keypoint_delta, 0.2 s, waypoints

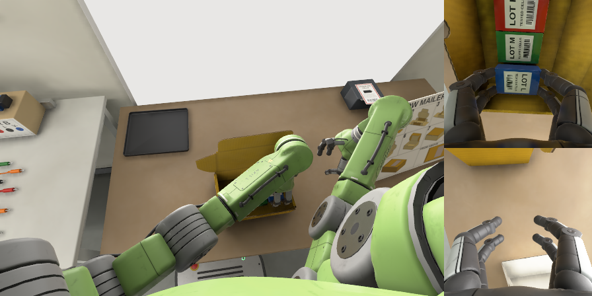R 362 659 323, -17 99 -2, -14 0 99, 53, tips 18 -34 147, 18 35 146, -18 35 146, -18 -35 147. L 180 716 247, 3 100 -1, -18 1 98, 68, tips 19 41 146, 18 -43 146, -18 -44 146, -18 40 146. Base. Camera 1508, 0 87 50, 100 0 0

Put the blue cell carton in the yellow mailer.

R500500500500500505501500496t500499500i500500500m500500500r500500500 L499512499505500487499500516t500470493i500547486m500547486r500456486 B500500500
